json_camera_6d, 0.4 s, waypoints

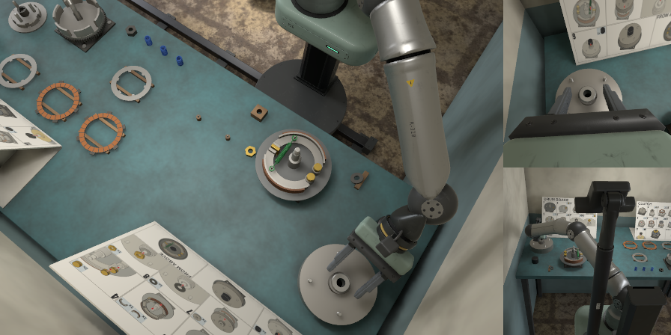R 186 218 739, -53 71 46, -70 -67 24, 60. Camera 863, 0 -33 -94
{"arm": {"position": [0.186, 0.218, 0.739], "rotation": [-0.479, 0.192, -0.857, -0.698, -0.674, 0.239], "gripper": 0.060}}

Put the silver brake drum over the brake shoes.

{"arm": {"position": [0.182, 0.234, 0.770], "rotation": [-0.480, 0.189, -0.856, -0.696, -0.676, 0.241], "gripper": 0.060}}
